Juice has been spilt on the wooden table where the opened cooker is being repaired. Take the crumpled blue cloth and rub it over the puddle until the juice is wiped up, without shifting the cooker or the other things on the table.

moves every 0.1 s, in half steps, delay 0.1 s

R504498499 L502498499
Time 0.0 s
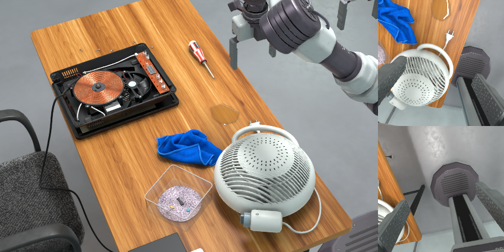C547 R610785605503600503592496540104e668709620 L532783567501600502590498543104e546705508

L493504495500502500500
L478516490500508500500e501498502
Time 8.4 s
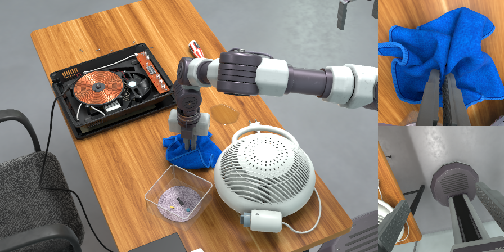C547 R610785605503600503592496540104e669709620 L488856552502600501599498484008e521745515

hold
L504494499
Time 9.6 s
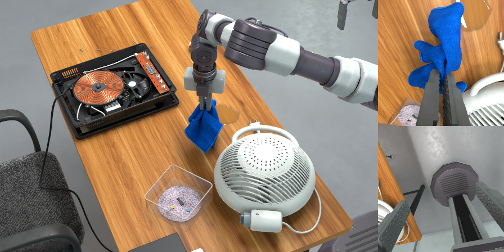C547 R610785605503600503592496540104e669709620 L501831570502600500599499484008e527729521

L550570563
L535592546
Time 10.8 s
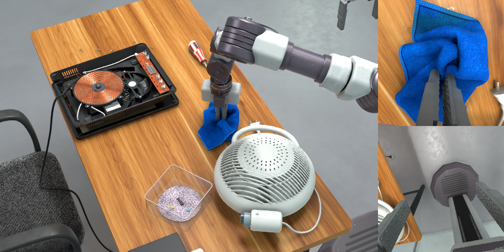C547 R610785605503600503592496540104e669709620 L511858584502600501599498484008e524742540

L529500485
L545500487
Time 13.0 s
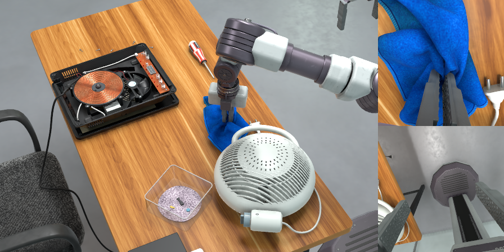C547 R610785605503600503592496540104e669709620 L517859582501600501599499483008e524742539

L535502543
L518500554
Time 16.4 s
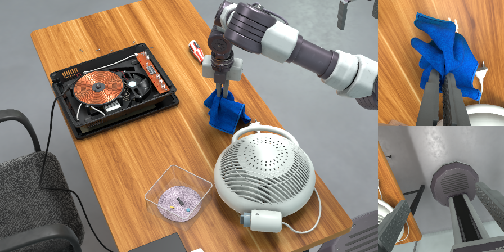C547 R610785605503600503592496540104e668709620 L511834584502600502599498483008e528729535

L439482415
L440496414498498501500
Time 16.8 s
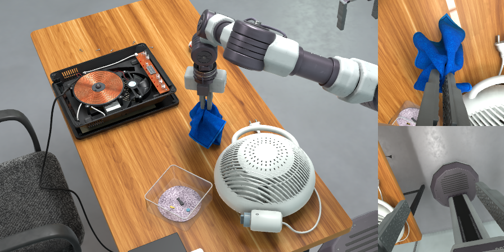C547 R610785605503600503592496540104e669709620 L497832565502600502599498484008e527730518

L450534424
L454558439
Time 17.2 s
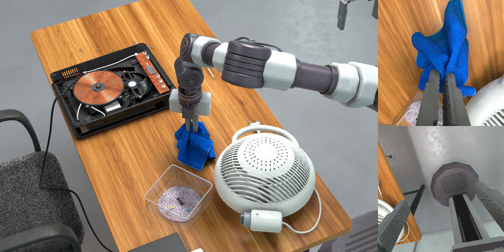C547 R610785605503600503592496540104e669709620 L487843553502600501599498484008e524738512

L487570482
L495550494
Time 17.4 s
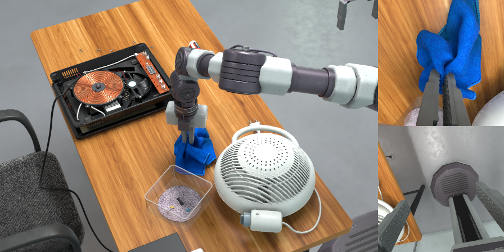C547 R610785605503600503592496540104e669709620 L486850551502600501599498484008e522743513

L499534496
L502516499
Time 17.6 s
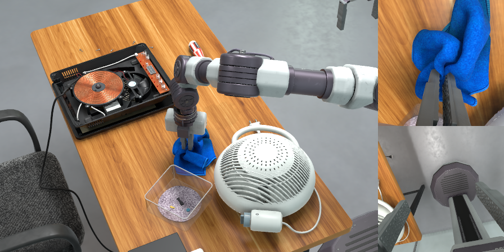C547 R610785605503600503592496540104e669709620 L485854550502600501599498484008e522744513

L503504497
hold
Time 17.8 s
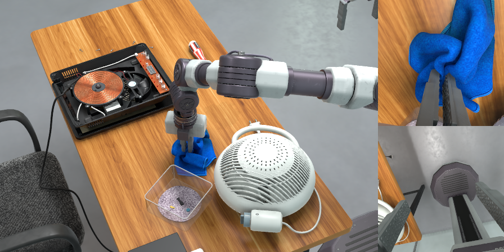C547 R610785605503600503592496540104e669709620 L485855550501600501599499484008e521746513

hold
hold
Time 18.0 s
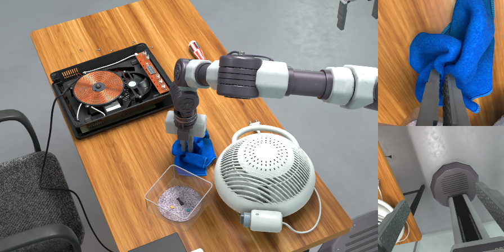C547 R610785605503600503592496540104e669709620 L485855550501600501599499484008e521746513

L502496499500500500540
L503496497500500500540
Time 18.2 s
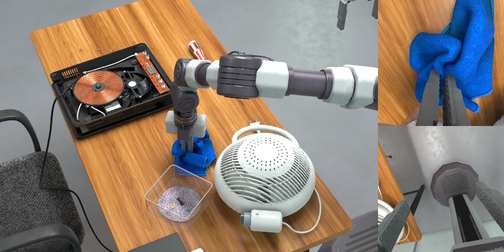C547 R610785605503600503592496540104e669709620 L485855550502600501599499484013e521746513

L503498497500500500540
hold
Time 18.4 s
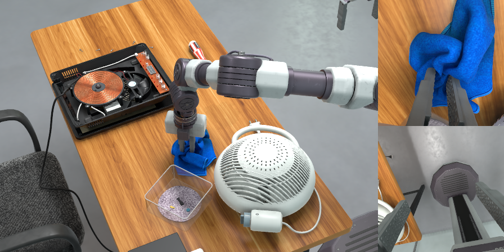C547 R610785605503600503592496540104e669709620 L485855550502600501599499484023e521745513

hold
L503496500
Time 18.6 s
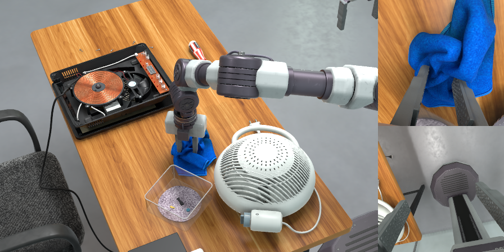C547 R610785605503600503592496540104e669709620 L485855550502600501599498484040e521746513

hold
hold
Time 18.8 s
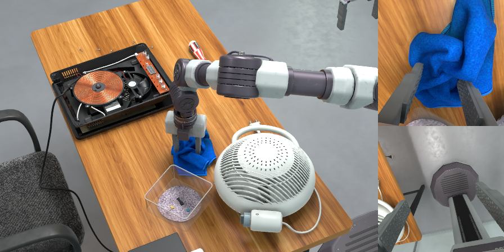C547 R610785605503600503592496540104e669709620 L485855550502600501599499484053e521746513

L503488497500500500540
L502472499500500500540
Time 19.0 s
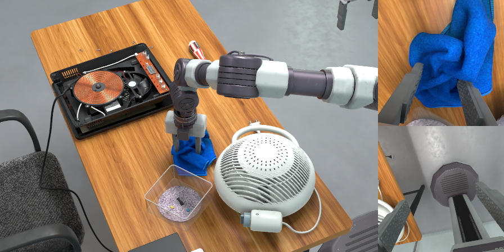C547 R610785605503600503592496540104e669709620 L485855550502600501599498484053e521746513

L502450499501500502540
L502432499501500502540
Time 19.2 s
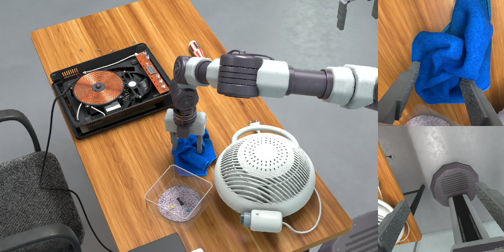C547 R610785605503600503592496540104e669709620 L485852550502600501599498484066e522744513

L503418497500500500534
L502410496
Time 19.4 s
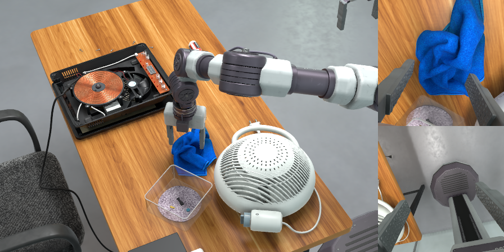C547 R610785605503600503592496540104e669709620 L485845550501600502599499484084e523741511

L502412496
L503422497
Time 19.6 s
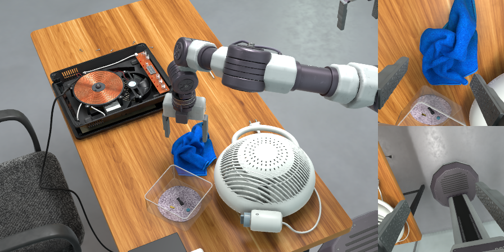C547 R610785605503600503592496540104e669709620 L485833550501600502599499484104e526734509

L506442498
L504458499
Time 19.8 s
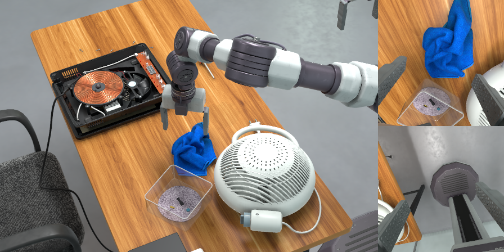C547 R610785605503600503592496540104e669709620 L485828550501600501599499484104e527732509

L504474499
hold
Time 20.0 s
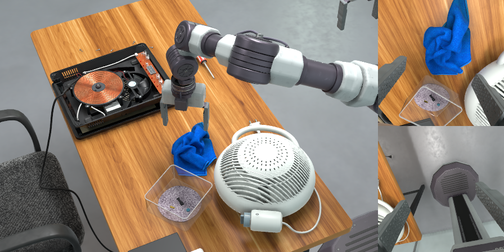C547 R610785605503600503592496540104e669709620 L485825550502600501599499484104e528729509

hold
L502498499
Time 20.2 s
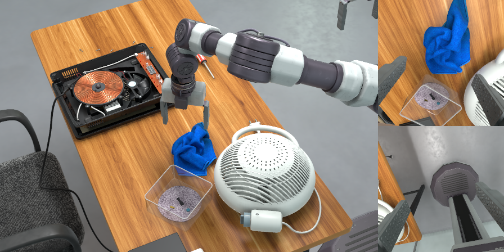C547 R610785605503600503592496540104e669709620 L485824550502600501599499484104e528728509

hold
hold
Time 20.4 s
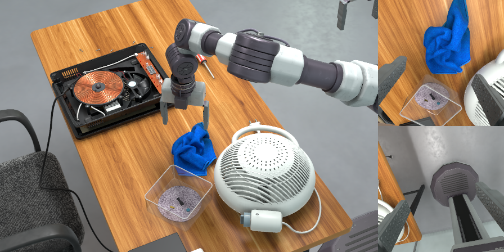C547 R610785605503600503592496540104e669709620 L485824550502600501599499484104e528728509

hold
hold
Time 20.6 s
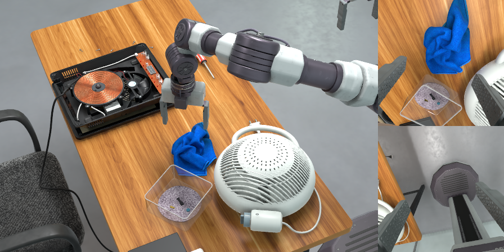C547 R610785605503600503592496540104e669709620 L485824550502600501599499484104e528728509

hold
hold
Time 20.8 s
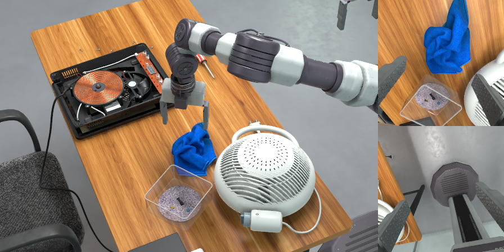C547 R610785605503600503592496540104e669709620 L485824550502600501599499484104e528728509

hold
hold
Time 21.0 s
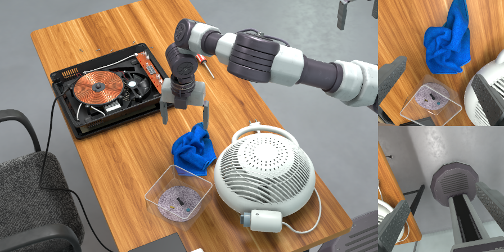C547 R610785605503600503592496540104e669709620 L485824550502600501599499484104e528728510

hold
hold
